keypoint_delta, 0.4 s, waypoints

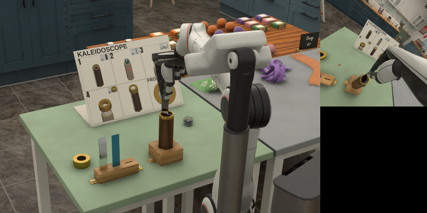R 31 799 1604, -3 100 4, -37 -5 93, 0, tips 20 58 176, 23 76 178, 9 64 89, -15 61 80, -31 59 72. Camera 1043, 1 47 88, 100 -2 0

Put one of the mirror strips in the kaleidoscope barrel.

R500511500502500495499499503t501514496i503485494m500500500r500500500l501500500
